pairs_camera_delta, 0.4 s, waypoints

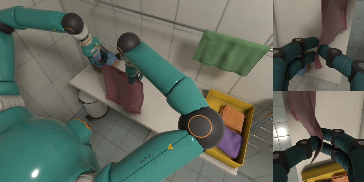R 4 -59 685, 11 34 93, 51 -83 24, 0, tips 0 -5 142, 12 6 145, -12 7 145. L -166 -143 753, 25 40 88, -50 83 -23, 0, tips 0 7 144, 12 -8 146, -12 -8 145. Base. Camera 1667, -2 -61 -79

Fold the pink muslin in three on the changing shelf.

R: position x=+12 y=-8 z=+21 rotation rx=-0.4 ry=-0.3 rz=+0.2 thumb thumb_x=+0 thumb_y=+7 thumb_z=-4 index index_x=+0 index_y=-7 index_z=-3 middle middle_x=+0 middle_y=-8 middle_z=-3 | L: position x=+11 y=-8 z=+21 rotation rx=-0.8 ry=-0.5 rz=+0.4 thumb thumb_x=+0 thumb_y=-11 thumb_z=-5 index index_x=+0 index_y=+9 index_z=-4 middle middle_x=+0 middle_y=+9 middle_z=-3 | base forward=+0 left=+0 turn_left=+0.0
